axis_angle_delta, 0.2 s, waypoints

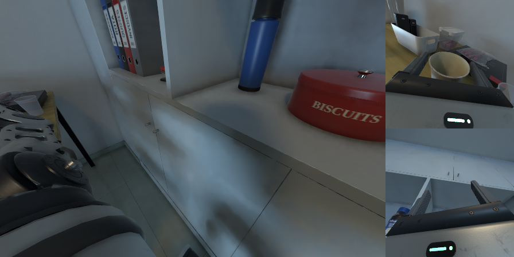R 83 -425 674, 23 -2 97, -50 -86 10, 97. L -76 992 104, -39 92 -9, 92 39 0, 98. Base. Head 38 35. Camera 109 54 309, 65 50 -57, 62 -79 0

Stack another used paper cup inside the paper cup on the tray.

right position: 0.0 0.0 0.0
left position: 0.0 0.0 0.0; gripper: 9.2
base: -0.1 0.0 0.0
